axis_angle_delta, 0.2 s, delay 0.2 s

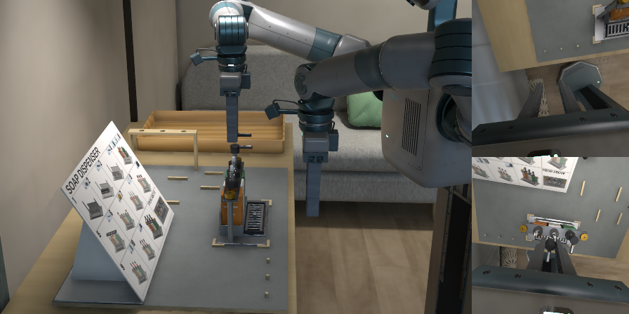R 501 -168 1099, 0 0 -100, -35 -94 0, 24. L 440 200 1068, 0 -1 -100, -35 -94 1, 40. Base. Camera 932 1352 1661, -26 -89 -37, -96 28 -1

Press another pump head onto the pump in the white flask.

right position: -0.3 -0.9 -2.1; rotation: 0.42 -0.83 0.37 0.1; gripper: 0.0
left position: 0.0 0.0 0.0
base: 0.0 0.0 0.0
